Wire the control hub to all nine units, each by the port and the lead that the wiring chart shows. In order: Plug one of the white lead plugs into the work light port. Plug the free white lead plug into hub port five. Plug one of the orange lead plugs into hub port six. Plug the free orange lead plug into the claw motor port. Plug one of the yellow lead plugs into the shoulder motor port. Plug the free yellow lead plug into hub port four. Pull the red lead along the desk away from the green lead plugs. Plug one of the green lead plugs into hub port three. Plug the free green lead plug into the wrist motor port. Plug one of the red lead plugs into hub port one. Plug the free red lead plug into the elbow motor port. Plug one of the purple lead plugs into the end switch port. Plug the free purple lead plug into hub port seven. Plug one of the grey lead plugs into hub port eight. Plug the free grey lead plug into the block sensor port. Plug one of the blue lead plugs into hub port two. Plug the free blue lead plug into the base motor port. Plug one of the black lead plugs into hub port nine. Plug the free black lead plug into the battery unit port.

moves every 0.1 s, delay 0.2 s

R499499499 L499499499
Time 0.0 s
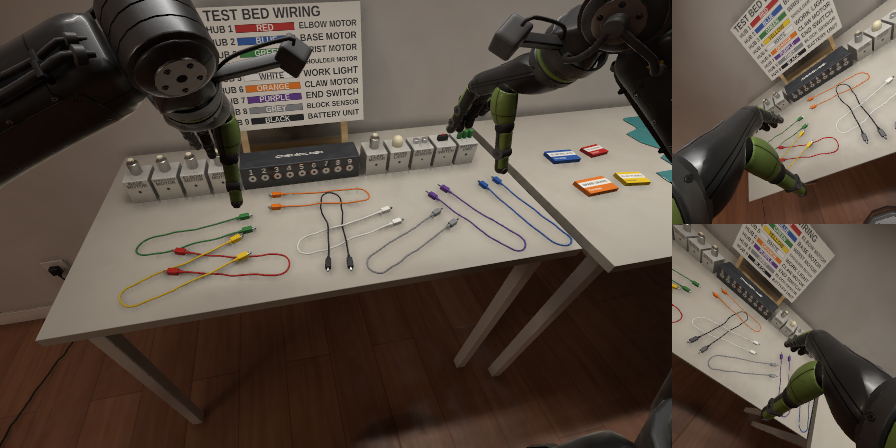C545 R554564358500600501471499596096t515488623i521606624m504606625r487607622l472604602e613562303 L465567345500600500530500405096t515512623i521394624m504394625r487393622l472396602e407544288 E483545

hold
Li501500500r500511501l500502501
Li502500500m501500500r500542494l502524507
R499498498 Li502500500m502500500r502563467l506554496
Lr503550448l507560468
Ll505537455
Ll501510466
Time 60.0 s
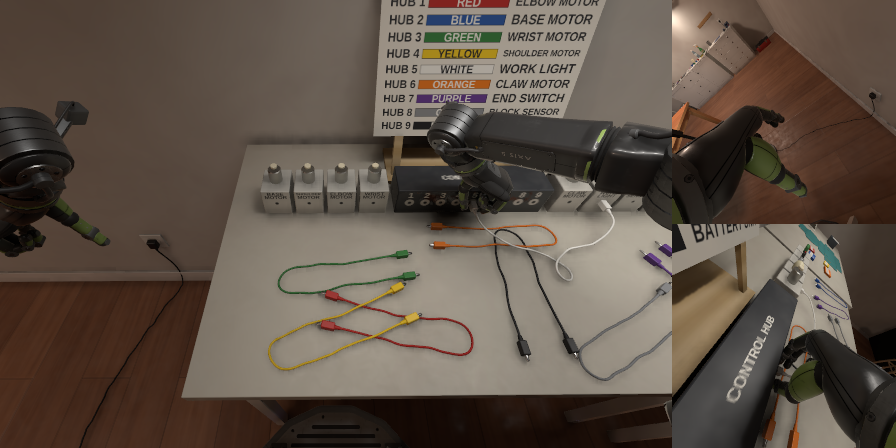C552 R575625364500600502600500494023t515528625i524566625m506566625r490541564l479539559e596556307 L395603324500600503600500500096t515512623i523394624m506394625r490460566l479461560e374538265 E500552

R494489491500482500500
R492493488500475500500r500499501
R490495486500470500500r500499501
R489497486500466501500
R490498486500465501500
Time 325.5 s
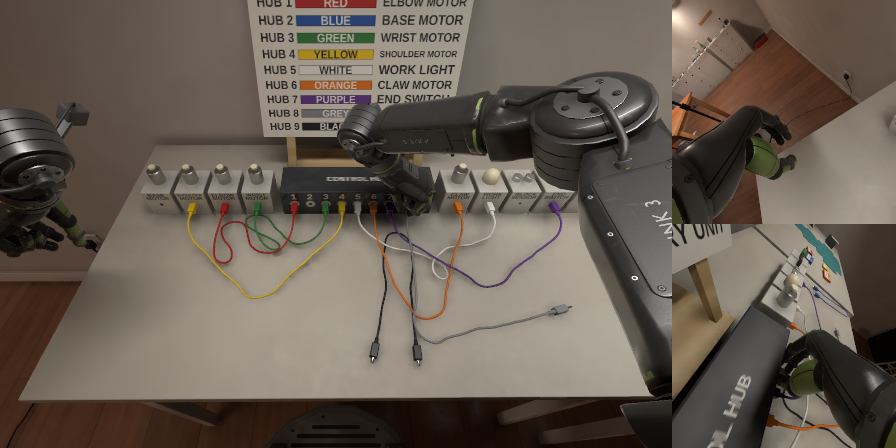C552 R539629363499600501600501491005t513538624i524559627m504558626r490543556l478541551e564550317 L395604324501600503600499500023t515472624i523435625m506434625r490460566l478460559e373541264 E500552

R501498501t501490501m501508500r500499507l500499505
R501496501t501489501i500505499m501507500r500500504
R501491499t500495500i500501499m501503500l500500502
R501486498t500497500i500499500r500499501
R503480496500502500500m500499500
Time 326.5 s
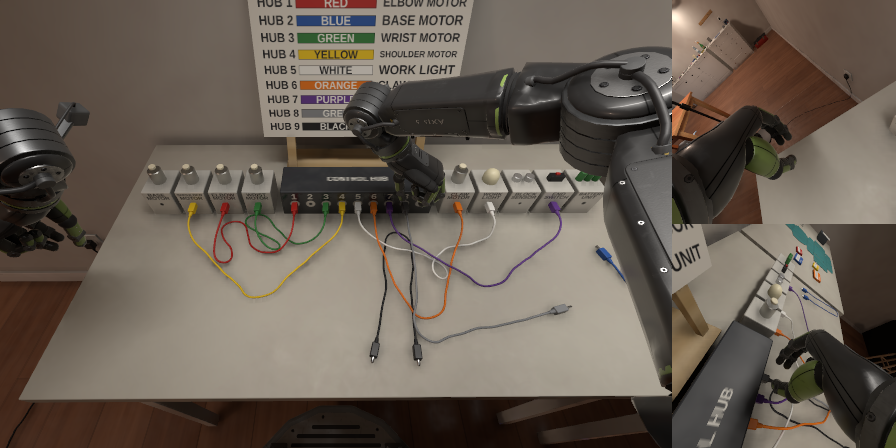C552 R544617359500600502598501480022t515528624i524565625m507566625r490540566l479539559e574542315 L395604324501600503600499500023t515472624i523435625m506434625r490460566l478460559e374541265 E500552

R544497461500525500500e542494484
R544499460500527499500
R544500460500528499500
R544500460500528500500
R544500460499528500500
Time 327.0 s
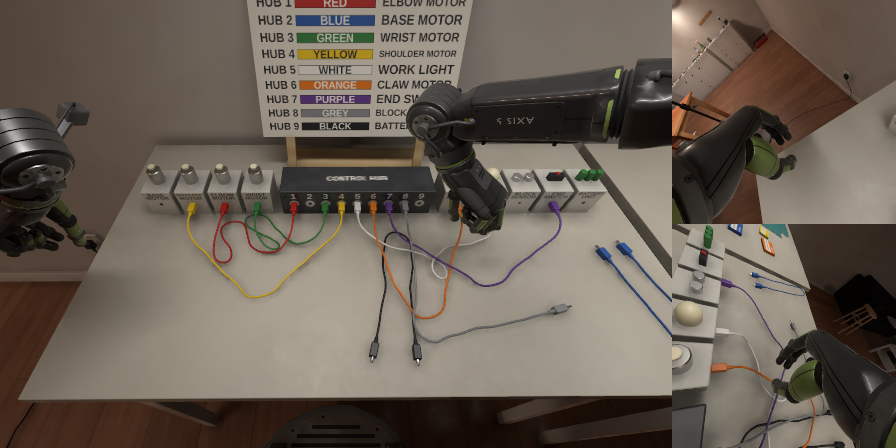C552 R568615336501600503577501436022t515528624i524565625m507565625r490540566l478539560e598539305 L394604324501600503600499500023t515472624i523435625m506434625r490460566l478460559e373541265 E500552

R543500461499527500500
R541503463500524500500
R537507466500520499500
R531512472499516499500
R524517478499513500500
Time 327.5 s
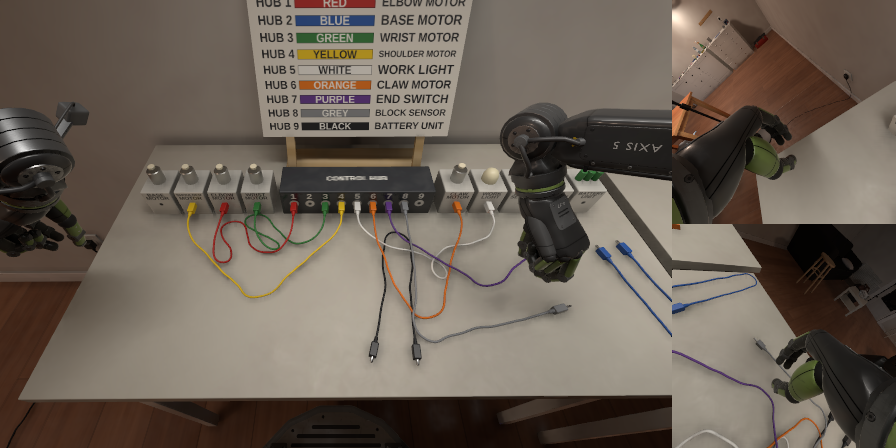C552 R589616318502600503542502409022t515528624i524565625m507565625r490540566l478539560e620542285 L394604324501600503600499500023t515472624i523435625m506434625r490460566l478460559e373541265 E500552

R515520485500509500500e509506487
R508520492500506499500
R504516496
R501511498
R500505499
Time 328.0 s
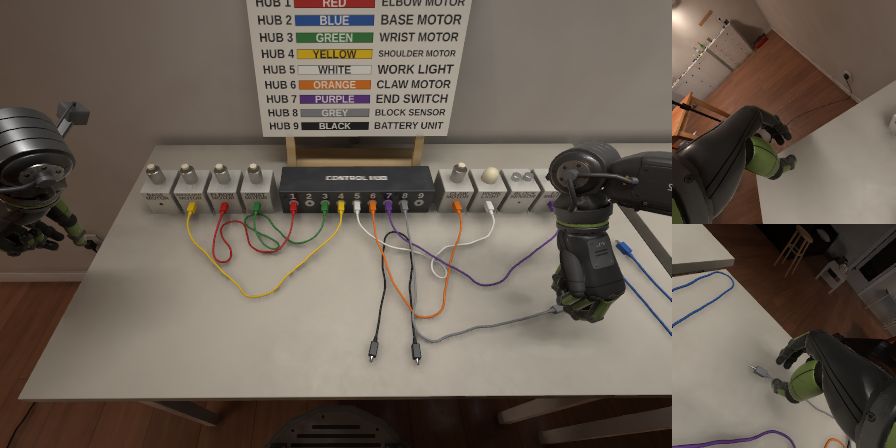C552 R598626309503600501524501403022t515528624i524565625m507565625r490540566l478539560e624546279 L394604325501600503600500500023t515472624i523435625m506434625r490460566l478460559e373541265 E500552

hold
hold
hold
R503504501
R505509502500499500500
R505512501500498500500
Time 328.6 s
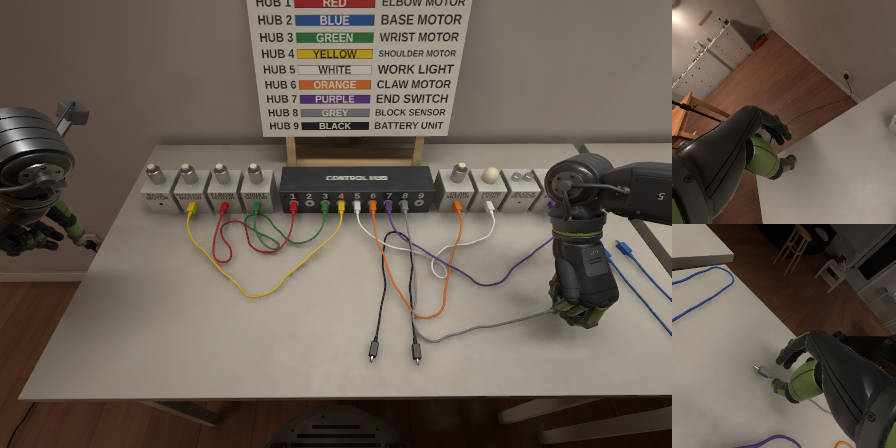C552 R599629310503600501524501403022t515528624i524565625m507565625r490540566l478539560e624547280 L394604325501600503600499500023t515472624i523435625m506434625r490460566l478460559e373541265 E500552

R504514501
R502512500e501511500
R501507499
R501503499
hold
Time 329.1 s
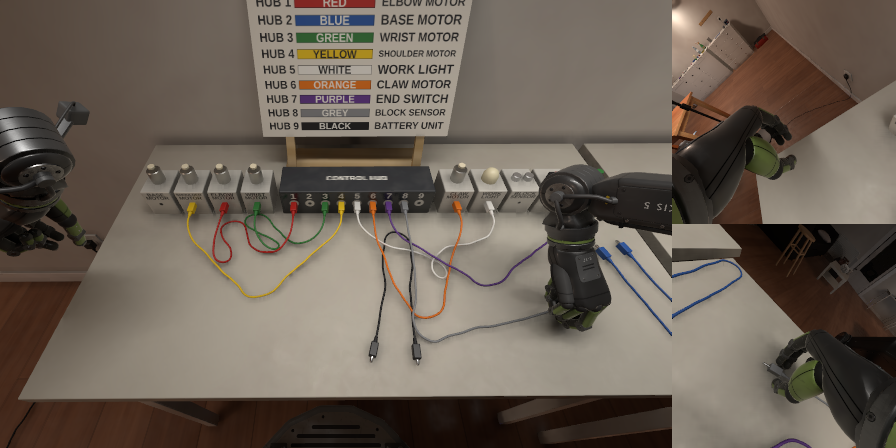C552 R600636310503600501526500403022t515528624i524565625m507565625r490540566l478539560e624551280 L394604325500600503600500500023t515472624i523435625m506434625r490460566l478460559e373541265 E500552

hold
R500500499t500505500i500495500m500496500
hold
R500500499i500495500m500496500
Rt500505500i500495500m500496500
Ri500495500m500496500
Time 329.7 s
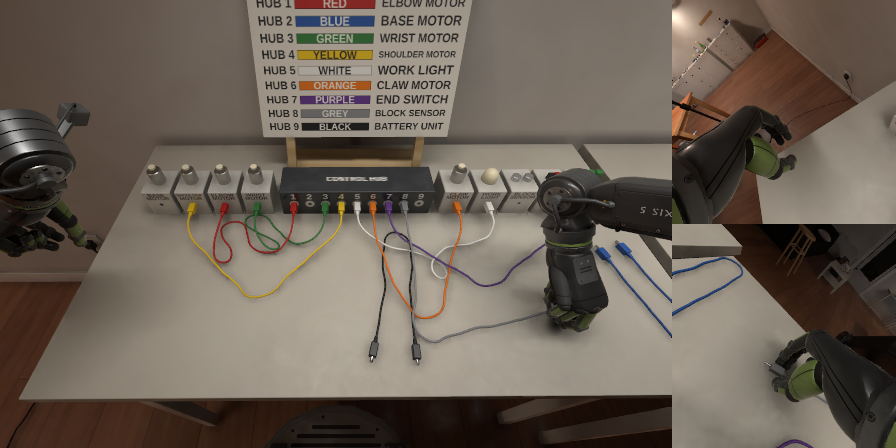C552 R601636310503600502526501403014t515532624i524560625m507562625r490540566l478539560e624551281 L394604325501600503600499500023t515472624i523435625m506434625r490460566l478460559e373541265 E500552

Rt500503500m500496500
Rt500500499i500499499m500495500
Rm500495500
Rt500508498i499495499m500499499
Rt501520494i498490497m499496497r500501498l501500498
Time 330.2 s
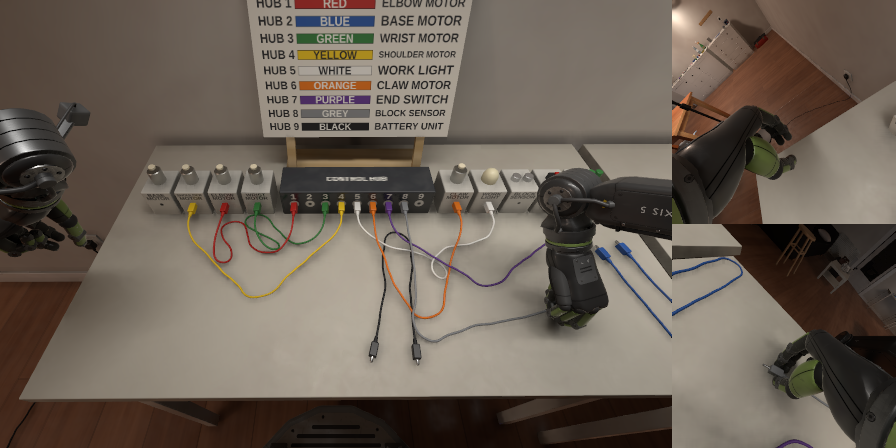C552 R601636310503600501526501403010t515532625i524558626m507556625r490540566l478539560e624551281 L394604325501600503600499500023t515472624i523435625m506434625r490460566l478460559e373541265 E500552

Rt503529489i497486495m499491495r500500497
R500499499t504529488i497485494m499488494r500500497l501500497
R500493500t504528488r500500497
R500485500500499501500r500500497l500500498
R500479501500493500500i496484494r500500497l500500498
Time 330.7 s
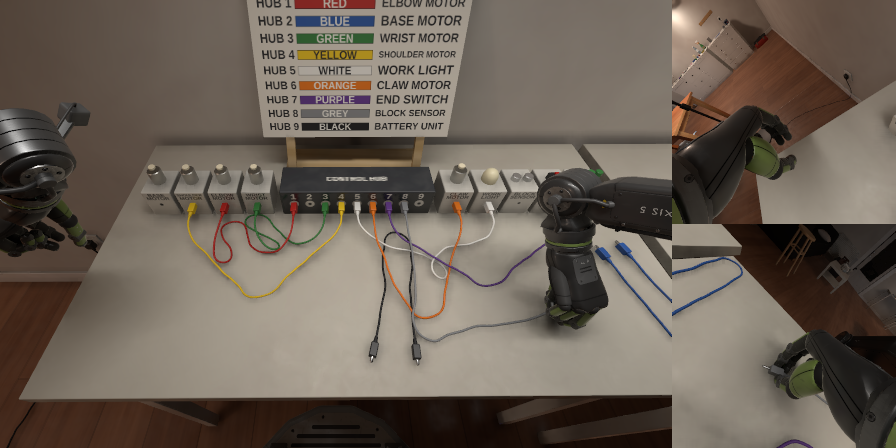C552 R600636310503600501526500403005t514536624i525557626m506556625r490540563l479539557e624551281 L394604325501600503600499500023t515472624i523435625m506434625r490460566l478460559e373541265 E500552

R500476503501487499500t504528488m499487494r500500497l500500498
R500477506501481499500
R500479509501475498500r500501497l500501498
R500482512501472498500
R500484514501471498500
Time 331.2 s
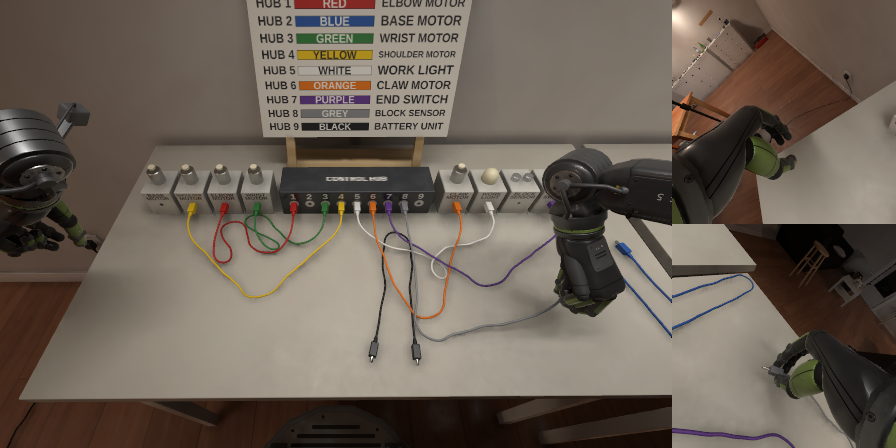C552 R601625313503600503548501412005t514536624i525556626m507557625r490540559l479540554e624547279 L394604325500600503600500500023t515472624i523435625m506434625r490460566l478460559e373541265 E500552

R501487516501470498500i496484493r499501499l500501498
R501491517502470498500e498491501
R501494518502471499500
R501495519502471499500t505529488m498486493r500502499
R502496519503472499500
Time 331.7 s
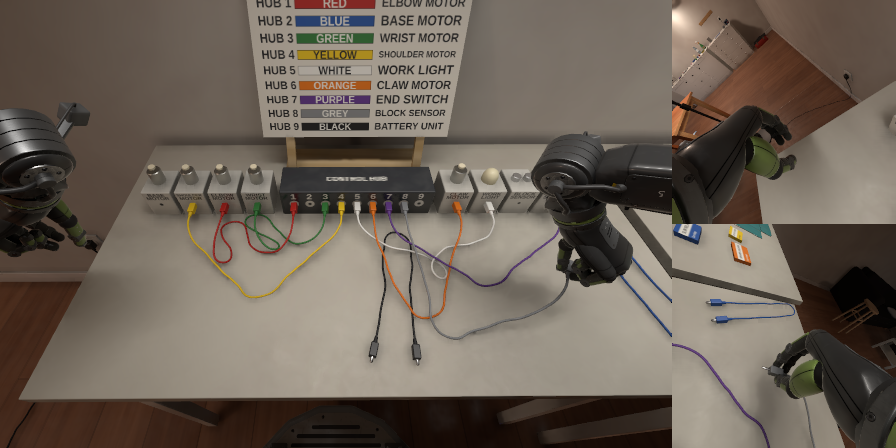C552 R601618323503600508590501457005t513536624i526555626m507557625r490541557l478541551e623542280 L394604325501600503600499500023t515472624i523435625m506434625r490460566l478460559e373541265 E500552

R502498518503474499500
R501501517502477500500
R501503516502480500500e505507493
R501506514502484500500e504509495
R501509510501488500500e502510498
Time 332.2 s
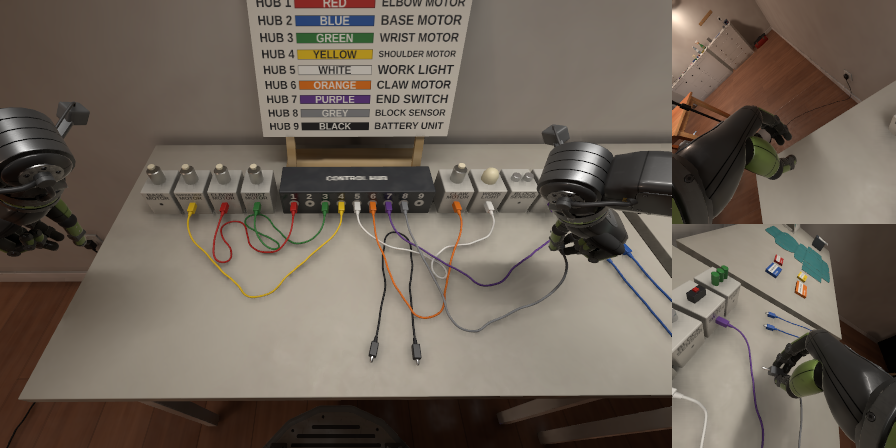C552 R601617333500599513600501499005t513536624i526555626m506557625r490543556l478541551e626543276 L394604325501600503600499500023t515472624i523435625m506434625r490460566l478460559e373541265 E500552

R501511506e503510498
R501510502e501509500
R500506499
hold
hold
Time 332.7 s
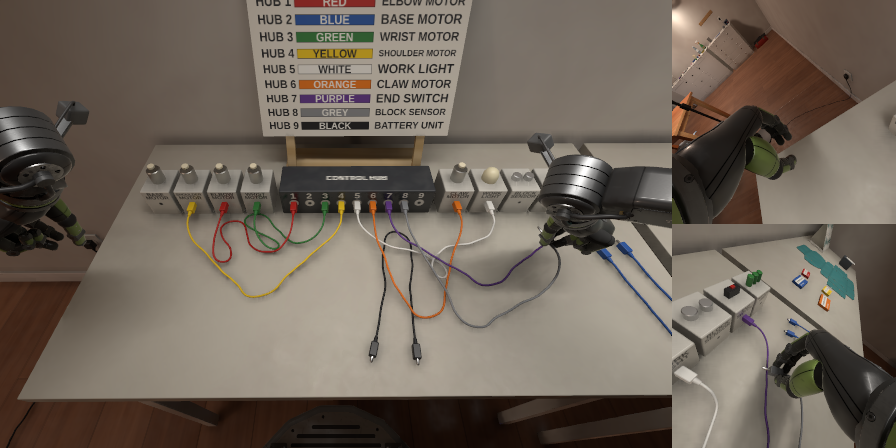C552 R602622337498599513599500513005t513536624i526555626m506557625r490543556l478541551e626547276 L394603325501600503600499500023t515472624i523435625m506434625r490460566l478460559e373541265 E500552

hold
R500501506499503500500
R500504514498507500500
R501505518496510500500
R501506519495513500500
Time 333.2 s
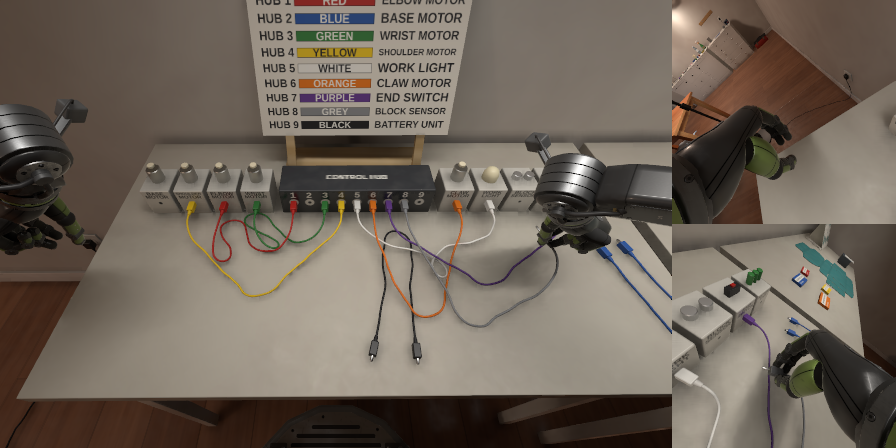C552 R602624341499599511600501506005t513536624i526555626m506557625r490543556l478541551e624547280 L394603325500600503600500500023t515472624i523435625m506434625r490460566l478460559e373541265 E500552

R500505519495514500500
R500505519496513500500
R500504518496511500500
R500503515497509500500
R500502512499506500500
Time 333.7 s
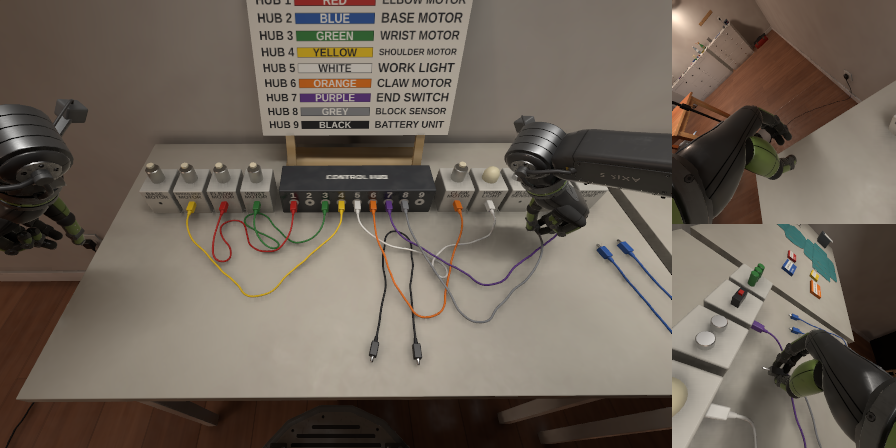C552 R602627351500600503599500484005t513536624i526555626m506557625r490543556l478541551e613549294 L394603324501600503600499500023t515472624i523435625m506434625r490460566l478460559e373541265 E500552

R500501509
hold
R500499500500500500500
hold
hold
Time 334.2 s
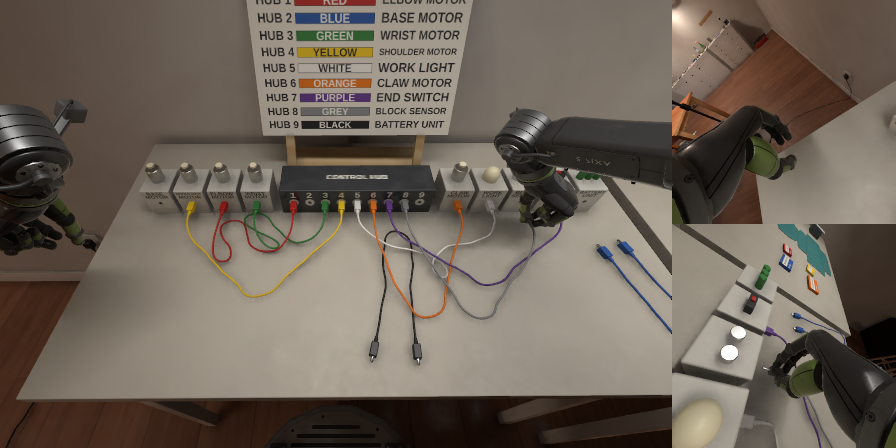C552 R602627355500600501598500478005t513536624i526555626m506557625r490543556l478541551e609550297 L394603324501600503600499500023t515472624i523435625m506434625r490460566l478460559e373541264 E500552

R501500503
R501500507
R500499508500501500500
R500499507
R500499505
R500499503
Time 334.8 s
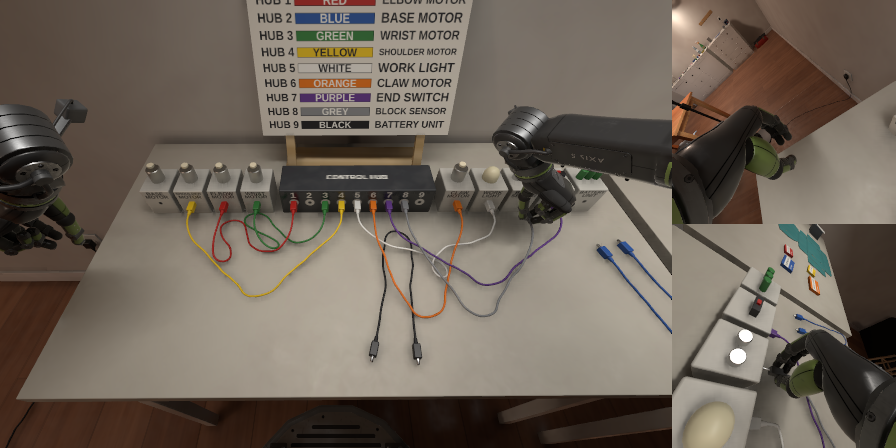C552 R602628358500600501597500477005t513536624i526555626m506557625r490543556l478541551e607551300 L394603324501600503600499500023t515472624i523435625m506434625r490460566l478460559e373541264 E500552

R501498502
R501499501
R500499501
R500499501
R500499502
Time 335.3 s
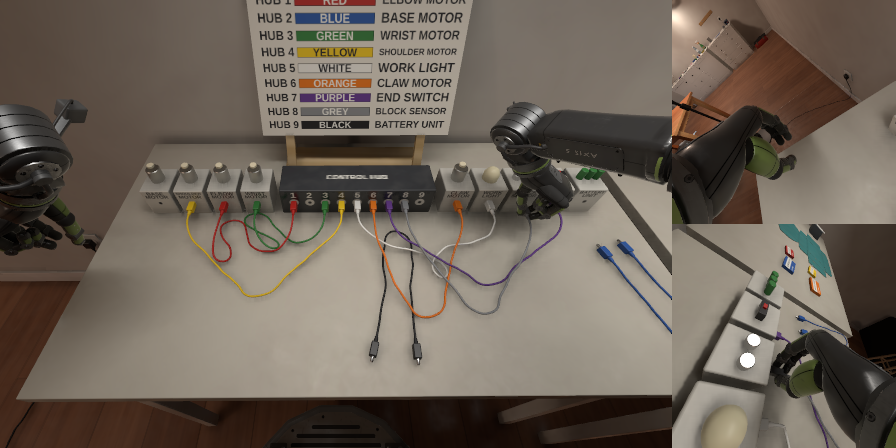C552 R602628360500600501597500477005t513536624i526555626m506557625r490543556l478541551e606551301 L394603324501600503600499500023t515472624i523435625m506434625r490460566l478460559e373541264 E500552

hold
hold
hold
R499499502500503500500
R498499503500507500500
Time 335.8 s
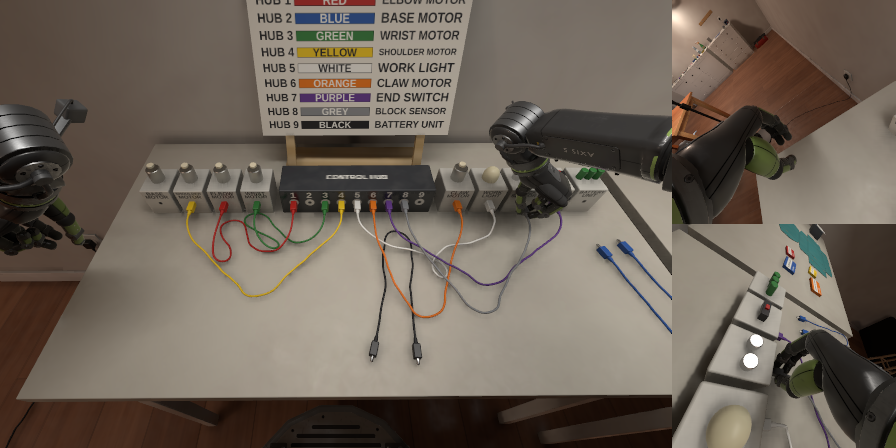C552 R602628361500600501597500477005t513536624i526555626m506557625r490543556l478541551e605551301 L394603324501600503600499500023t515472624i523435625m506434625r490460566l478460559e373541265 E500552

R498498504500506500500
R498498504500504500500
R499498505500504500500
R499499504500504500500
R498499505
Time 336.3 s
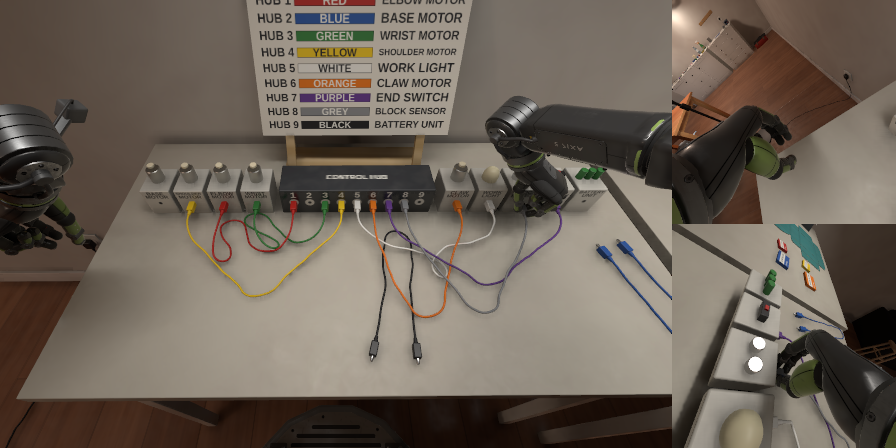C552 R601628362500600499595499468005t513536624i526556626m506557625r490543556l478541551e601553304 L394603325501600503600499500023t515472624i523435625m506434625r490460566l478460559e373541265 E500552

R498498506501501500500
R499498507
R498499508
R498499509
R498498509
